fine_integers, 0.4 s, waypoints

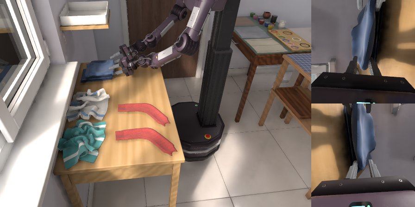R 583 -65 814, 91 18 -37, 37 1 93, 31. L 582 78 816, 92 -16 -36, -36 0 -93, 33. Base. Camera 447 1342 1577, -8 -77 -64, -99 10 0
58257,-6489,81448,14139,16155,11588,3139,58180,7788,81609,-14273,15844,-11533,3289,0,0,0

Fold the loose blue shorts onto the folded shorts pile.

54603,-6932,83226,15260,17131,10763,3639,54216,8326,83094,-15480,16904,-10641,3346,-4,14,2
